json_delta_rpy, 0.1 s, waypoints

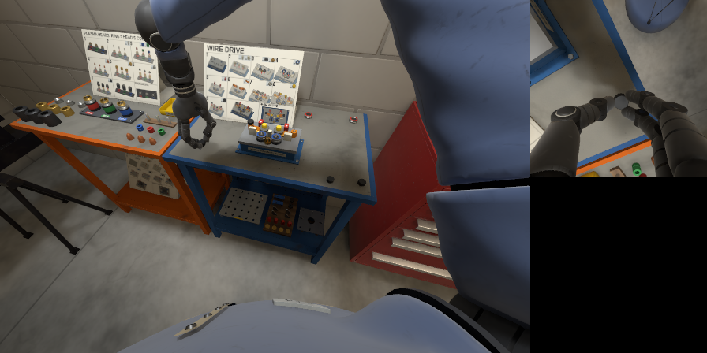R 701 187 75, 0 0 -100, -63 78 0, 12, tips 0 -17 176, 15 20 178, -15 16 177. Base. Camera 133 -7 536, 63 -5 -77, -7 -100 0

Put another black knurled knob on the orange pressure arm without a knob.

{"arm": {"position": {"x": -0.2, "y": -17.3, "z": 9.8}, "rotation": {"roll": 0.0, "pitch": 0.1, "yaw": 7.5}, "grip": 0.00, "thumb": {"thumb_x": 0.0, "thumb_y": 12.0, "thumb_z": -5.0}, "index": {"index_x": 0.0, "index_y": -11.8, "index_z": -4.0}, "middle": {"middle_x": 0.0, "middle_y": -8.7, "middle_z": -3.0}}, "base": {"forward": 0.1, "left": 0.0, "turn_left": 0.0}}
